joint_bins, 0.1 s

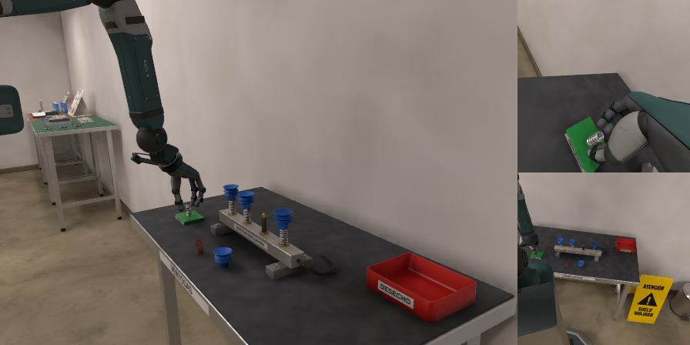R joints -1 68 105 -30 0, 580 21 47, -1 0 -100, 100 1 -1, 33, tips 15 23 125, 21 71 125, 4 71 125. Torso joints 867. Base. Camera -180 -852 415, 76 61 -24, 62 -79 -4

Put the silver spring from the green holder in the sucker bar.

128 130 126 128 128 87 128 128 128 128 128 128 128 128 128 128 128 128 128
